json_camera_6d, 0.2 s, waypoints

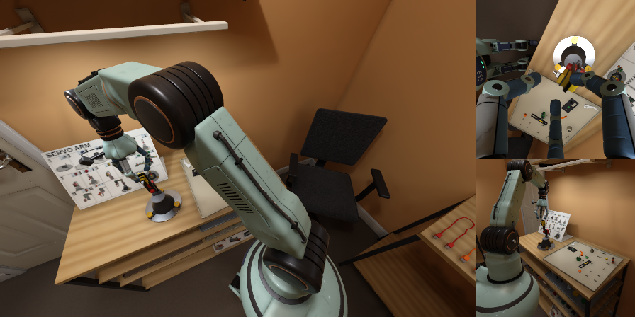R -358 52 563, 9 79 60, -40 -52 75, 46, tips 0 -31 147, 27 16 146, -27 16 147. Base. Head -48 48. Camera 1553, 0 -67 -74
{"arm": {"position": [-0.358, 0.052, 0.563], "rotation": [-0.912, 0.308, -0.269, -0.399, -0.523, 0.753], "gripper": 0.046, "thumb": [0.000, -0.031, 0.147], "index": [0.027, 0.016, 0.146], "middle": [-0.027, 0.016, 0.147]}, "base": [0.000, 0.000, 0.000], "head": [-0.839, 0.839]}

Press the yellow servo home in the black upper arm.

{"arm": {"position": [-0.365, 0.047, 0.582], "rotation": [-0.912, 0.307, -0.272, -0.401, -0.526, 0.750], "gripper": 0.046, "thumb": [0.000, -0.031, 0.147], "index": [0.027, 0.016, 0.146], "middle": [-0.027, 0.016, 0.147]}, "base": [0.000, 0.000, 0.000], "head": [-0.839, 0.839]}
